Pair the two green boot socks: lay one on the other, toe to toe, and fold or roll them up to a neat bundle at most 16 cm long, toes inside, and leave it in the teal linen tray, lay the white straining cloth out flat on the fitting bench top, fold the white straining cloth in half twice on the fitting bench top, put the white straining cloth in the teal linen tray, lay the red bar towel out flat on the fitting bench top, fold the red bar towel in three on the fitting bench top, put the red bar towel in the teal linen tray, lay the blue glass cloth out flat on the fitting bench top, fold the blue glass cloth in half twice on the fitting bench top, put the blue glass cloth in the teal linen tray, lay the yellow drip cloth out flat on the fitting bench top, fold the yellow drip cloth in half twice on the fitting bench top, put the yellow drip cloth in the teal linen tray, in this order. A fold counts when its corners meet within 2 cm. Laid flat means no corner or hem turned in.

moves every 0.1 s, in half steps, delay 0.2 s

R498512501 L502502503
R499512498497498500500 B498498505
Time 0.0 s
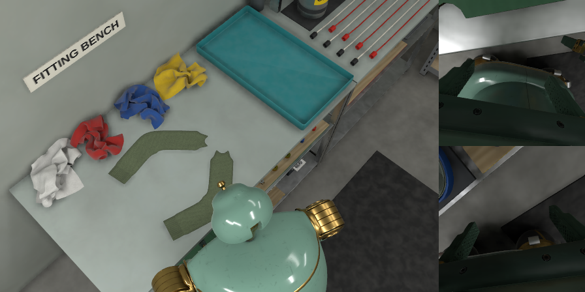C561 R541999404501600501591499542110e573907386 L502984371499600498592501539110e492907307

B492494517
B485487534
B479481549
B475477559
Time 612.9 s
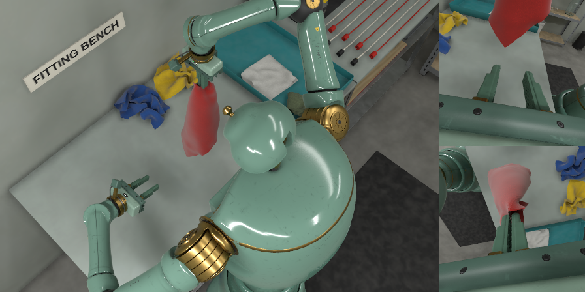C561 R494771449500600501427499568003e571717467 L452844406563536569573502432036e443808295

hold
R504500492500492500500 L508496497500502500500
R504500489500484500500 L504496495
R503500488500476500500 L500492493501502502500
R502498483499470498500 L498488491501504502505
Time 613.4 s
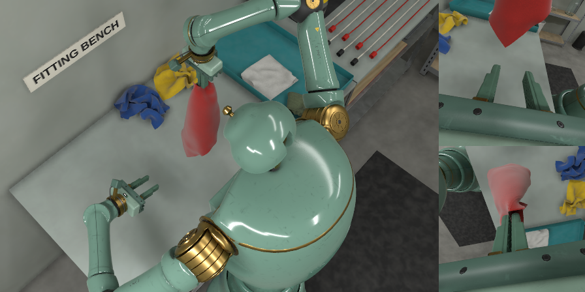C561 R494771448500600501426499567003e571717467 L452844406564536568573502431036e443808295

R501498482499464498500 L497488490501506502500e485496559
R498498481500460500500 L494486489
R497500480500460500500 L497484490501506504500
R499500478500460500500 L500484487
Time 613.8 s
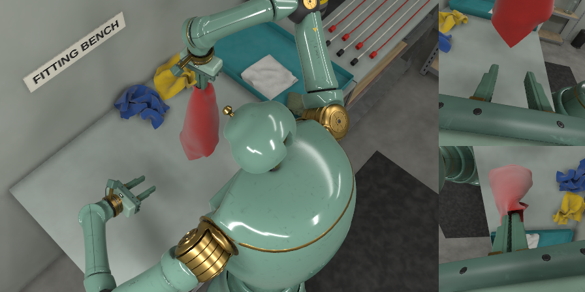C561 R494771447500600501414500551003e569718468 L449843405564537567572502430041e442806295

R499498478500460500500 L499484488501506502500
R498498481498460501500 L500484490501506502500
R498500481498460501500 L504486489501506502500
R498500481500460500500 L507486490501506502504
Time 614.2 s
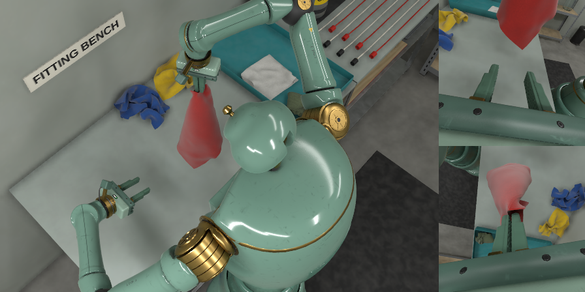C561 R492771444500600501403500523003e565721468 L445841402565538566570502429041e440803294

R498500481501460502500 L507486490502508503500
R498498481501460502500 L506488491
R500500483500460500500 L508488491502506503500
R498500481498460501500 L508488491501508502500
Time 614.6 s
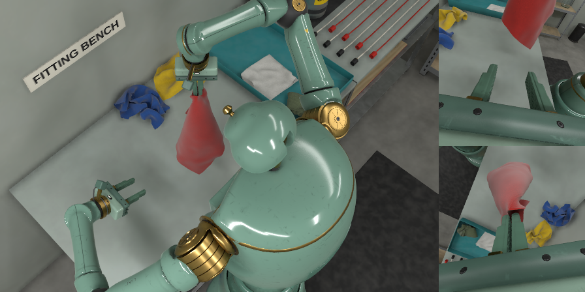C561 R491771441500600501400500494003e562723469 L441839400566540564569502427045e439802294

R498498481498460501500 L510488490
R498498481500462500500 L512488493504508502500
R498498481500462500500 L514488495502508503500
R498498481498460501500 L515490494502510503500
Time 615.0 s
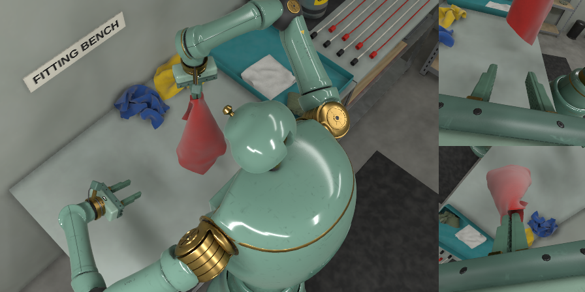C561 R490771439499600500406500465003e558726469 L438839398567541562567502426045e439801294

R497498482498460501500 L515490494
R497498482500460503500 L517490492504510502500
R498500481501460502500 L518490491504510502500
R498500481500462500500 L520490490502512503500
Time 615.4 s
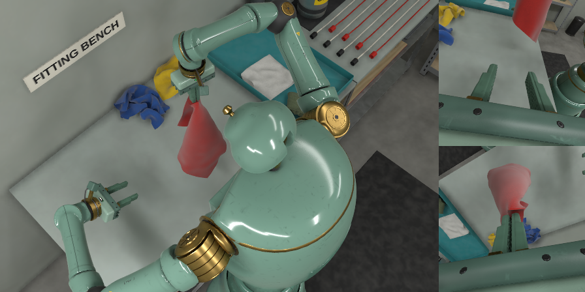C561 R489771436500600500420500440003e555729469 L436839397568543560565502424045e438800295

R497498482500462500500 L520490490
R497498482498460501500 L520490490504512502500
R496498481498460501500 L521492492504512502500
R495498484498464501500 L524490492502512503500
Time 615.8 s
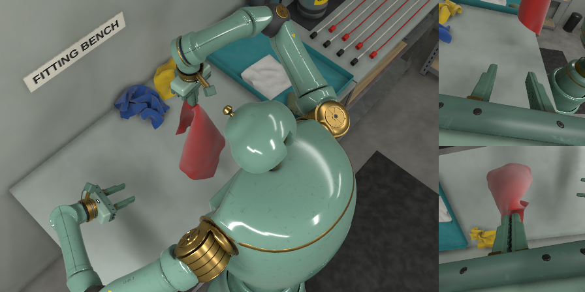C561 R488771433500600501441500419003e551731469 L434839395569544557563503422045e437799295

R498496487500478503500 L526490495
hold
hold
hold
